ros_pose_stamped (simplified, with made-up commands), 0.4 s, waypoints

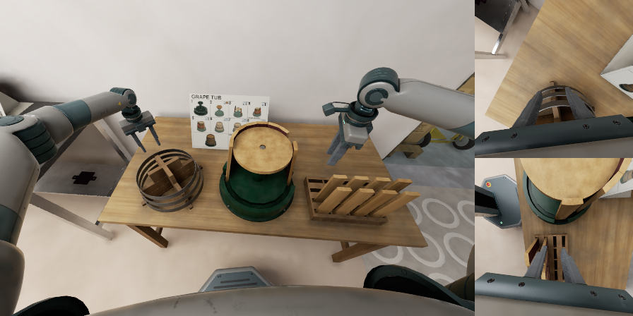R 486 -360 308, 2 -2 -100, 94 -33 3, 36. L 742 365 144, -4 -3 -100, 55 -84 0, 60. Base. Head -5 52. Camera 131 -7 787, 62 -5 -79, -8 -100 0
right_pose: {position: {x: 0.4859, y: -0.3604, z: 0.3079}, orientation: {x: 0.817, y: 0.577, z: 0.003, w: 0.014}}
right_gripper: {position: 0.0363}
left_pose: {position: {x: 0.7420, y: 0.3647, z: 0.1444}, orientation: {x: 0.958, y: 0.286, z: -0.024, w: 0.008}}
left_gripper: {position: 0.0602}
base: {forward: 0.0000, left: 0.0000, turn_left: 0.000}
head: {pan: -0.080, tilt: 0.901}

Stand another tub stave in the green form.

right_pose: {position: {x: 0.4401, y: -0.3994, z: 0.2565}, orientation: {x: 0.760, y: 0.650, z: 0.000, w: -0.001}}
left_pose: {position: {x: 0.7421, y: 0.3648, z: 0.1444}, orientation: {x: 0.958, y: 0.286, z: -0.024, w: 0.008}}
base: {forward: 0.0001, left: 0.0001, turn_left: 0.000}
